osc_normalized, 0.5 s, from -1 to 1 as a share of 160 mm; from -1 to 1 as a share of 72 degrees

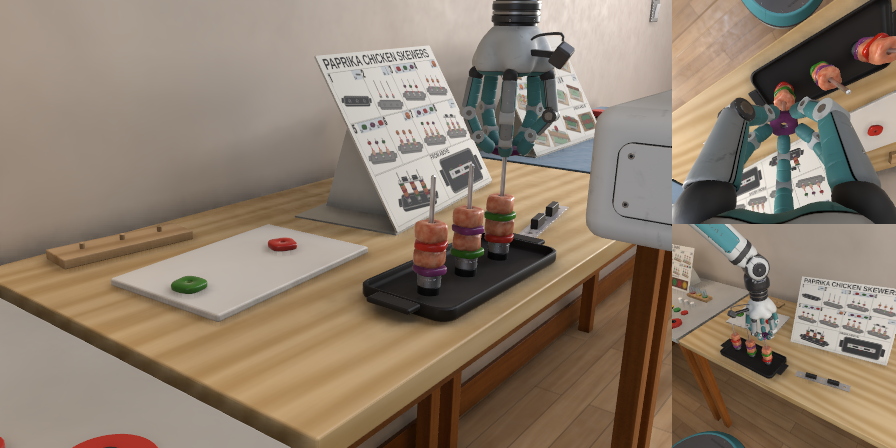R 436 -240 167, 0 0 -100, 99 10 0, 30, tips 0 -22 146, 24 -7 147, 14 19 146, -14 19 147, -22 -7 146. Base. Camera 17 628 334, 61 -74 -29, -77 -63 0

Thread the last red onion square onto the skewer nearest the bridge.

[0.002, 0.001, -0.314, 0.000, 0.000, 0.000, 0.81, 0.000, -0.007, 0.004, 0.001, -0.007, 0.000, 0.000, 0.000, 0.000, -0.005, 0.008, 0.001, 0.000, 0.000, 0.000, 0.000, 0.000, 0.000]
